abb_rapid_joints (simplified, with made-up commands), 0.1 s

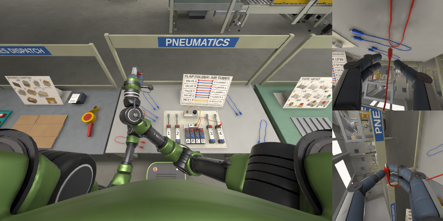R joints -59 17 116 -87 -52 -128, 534 142 543, 95 0 -31, -31 0 -95, 8, tips 0 -13 144, 12 11 146, -12 11 146. L joints -5 -19 104 -51 -44 -56, 515 223 110, 73 -20 -65, 26 97 0, 27, tips 0 22 145, 12 -21 147, -12 -22 147. Torso joints 798. Base. Head 0 60. Camera 98 2 937, 50 0 -87, 0 -100 0
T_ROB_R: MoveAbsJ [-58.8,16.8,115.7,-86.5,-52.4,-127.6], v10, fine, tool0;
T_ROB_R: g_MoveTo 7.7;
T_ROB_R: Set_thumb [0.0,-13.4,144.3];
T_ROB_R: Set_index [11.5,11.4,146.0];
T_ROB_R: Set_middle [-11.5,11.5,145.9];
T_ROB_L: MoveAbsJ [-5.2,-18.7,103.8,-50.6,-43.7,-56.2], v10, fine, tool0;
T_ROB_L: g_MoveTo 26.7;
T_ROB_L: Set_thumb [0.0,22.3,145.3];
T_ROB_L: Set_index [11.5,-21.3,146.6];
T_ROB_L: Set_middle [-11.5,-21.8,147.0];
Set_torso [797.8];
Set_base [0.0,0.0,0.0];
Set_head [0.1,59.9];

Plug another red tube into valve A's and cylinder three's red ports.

T_ROB_R: MoveAbsJ [-58.9,16.7,115.8,-86.6,-52.5,-127.5], v10, fine, tool0;
T_ROB_R: g_MoveTo 0.0;
T_ROB_R: Set_thumb [0.0,0.7,138.2];
T_ROB_R: Set_index [11.5,-0.5,140.8];
T_ROB_R: Set_middle [-11.5,-0.4,140.9];
T_ROB_L: MoveAbsJ [-4.6,-14.8,96.9,-52.9,-41.1,-52.6], v300, fine, tool0;
T_ROB_L: g_MoveTo 27.2;
T_ROB_L: Set_thumb [0.0,22.4,145.3];
T_ROB_L: Set_index [11.5,-22.0,146.5];
T_ROB_L: Set_middle [-11.5,-22.0,146.7];
Set_base [0.0,-0.1,0.0];
